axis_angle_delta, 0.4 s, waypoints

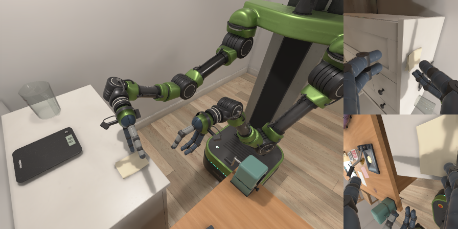R 803 -51 873, 13 66 -74, -14 -73 -67, 126, tips 0 -75 146, 12 75 146, -12 74 147. L 667 14 844, 78 -8 -62, 61 -6 79, 59, tips 0 39 146, 12 -38 147, -12 -37 147. Camera 931 300 1366, -45 -58 -68, -78 62 -1

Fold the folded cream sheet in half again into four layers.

right position: -1.9 -3.1 4.2; rotation: 0.93 0.33 0.17 0.1; thumb: 0.0 0.0 0.0; index: 0.0 0.0 0.0; middle: 0.0 0.1 0.0
left position: 0.0 0.0 0.0; gripper: 6.0; thumb: 0.0 0.0 0.0; index: 0.0 0.0 0.0; middle: 0.0 0.0 0.0
